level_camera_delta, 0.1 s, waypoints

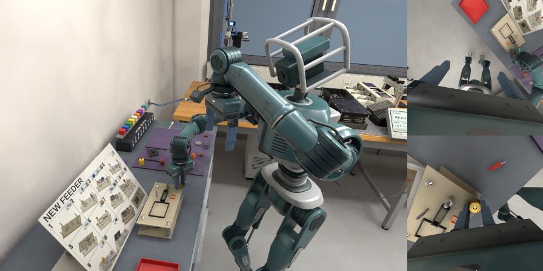R -65 742 887, 1 100 0, 74 -1 67, 24. L 61 348 633, 0 100 0, -42 0 91, 110. Base. Camera 824, 3 48 88, 100 -5 0

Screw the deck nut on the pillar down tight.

R500499500500540500494 L500500500 B500500500
